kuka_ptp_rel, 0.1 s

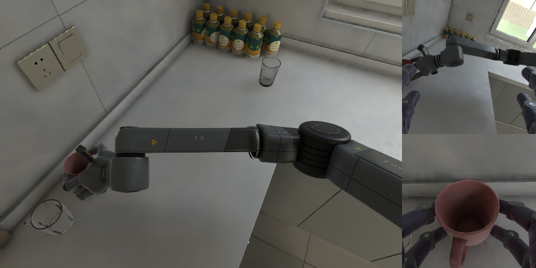R joints 56 38 -56 78 -149 49 -50, 886 -183 63, 80 2 -60, 2 -100 0, 69, tips 22 -46 176, 22 42 176, -22 41 176, -22 -43 176. L joints 32 28 -8 91 -73 88 -132, 614 89 320, 2 -98 -22, -95 -8 30, 151, tips 22 88 176, 22 -88 176, -22 -88 176, -22 88 176. Torso joints 580. Camera 429 -50 686, 27 -53 -80, -89 -46 0

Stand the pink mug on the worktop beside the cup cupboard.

R: PTP_REL {A1 -0.01, A2 0.04, A3 0.01, A4 0.11, A5 -0.03, A6 0.05, A7 0.05}
R: GRIP(74.3)
R: SET_thumb({thumb_x 0.0, thumb_y -1.6, thumb_z 0.0})
R: SET_index({index_x 0.0, index_y 1.8, index_z 0.1})
R: SET_ring({ring_x 0.0, ring_y -2.6, ring_z 0.0})
L: PTP_REL {A1 -0.05, A2 0.02, A3 0.04, A4 0.08, A5 0.02, A6 0.00, A7 0.02}
